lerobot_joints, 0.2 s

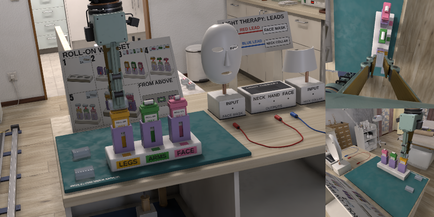R joints 39 33 102 1 45 -40, 623 -476 210, 1 0 -100, 0 -100 0, 26. Torso joints 155. Camera 445 -1718 609, 22 92 -33, 96 -27 -8
{"j1.pos": 39.0, "j2.pos": 32.9, "j3.pos": 101.5, "j4.pos": 0.8, "j5.pos": 45.3, "j6.pos": -39.7, "grip.pos": 15, "t1.pos": 155.0}

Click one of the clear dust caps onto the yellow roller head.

{"j1.pos": 39.1, "j2.pos": 33.1, "j3.pos": 101.8, "j4.pos": 0.8, "j5.pos": 44.7, "j6.pos": -39.7, "grip.pos": 9, "t1.pos": 155.0}
